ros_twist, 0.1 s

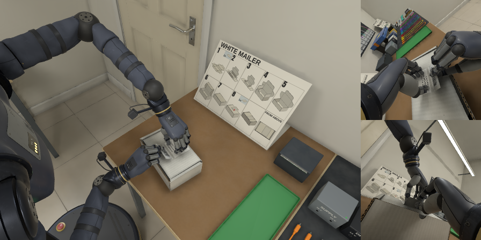R 441 -61 901, 94 2 -35, 34 -15 93, 0, tips 14 32 125, 17 49 125, 6 45 63, -10 43 56, -22 42 51. L 491 -63 886, 1 -2 -100, -18 98 -2, 31, tips 15 -24 124, 21 -69 125, 4 -70 125, -12 -70 122, -27 -72 109. Base. Camera 245 -478 1569, 37 55 -75, 84 -55 1

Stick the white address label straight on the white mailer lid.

right_twist: {linear: {x: 0.003, y: 0.001, z: 0.063}, angular: {x: 0.00, y: 0.00, z: 0.00}}
right_gripper: {position: 0.004}
right_thumb: {thumb_x: 0.002, thumb_y: -0.065, thumb_z: 0.002}
right_index: {index_x: -0.012, index_y: 0.083, index_z: 0.002}
right_middle: {middle_x: 0.000, middle_y: -0.005, middle_z: 0.025}
right_ring: {ring_x: 0.003, ring_y: -0.003, ring_z: 0.014}
right_little: {little_x: 0.003, little_y: -0.010, little_z: 0.014}
left_twist: {linear: {x: 0.000, y: 0.000, z: 0.000}, angular: {x: 0.00, y: 0.00, z: 0.00}}
left_gripper: {position: 0.029}
left_thumb: {thumb_x: 0.000, thumb_y: 0.000, thumb_z: 0.000}
left_index: {index_x: 0.000, index_y: 0.000, index_z: 0.000}
left_middle: {middle_x: 0.000, middle_y: 0.000, middle_z: 0.000}
left_ring: {ring_x: 0.000, ring_y: 0.000, ring_z: 0.000}
left_little: {little_x: 0.000, little_y: 0.000, little_z: 0.000}
cmd_vel: {linear: {x: 0.000, y: 0.000}, angular: {z: 0.00}}
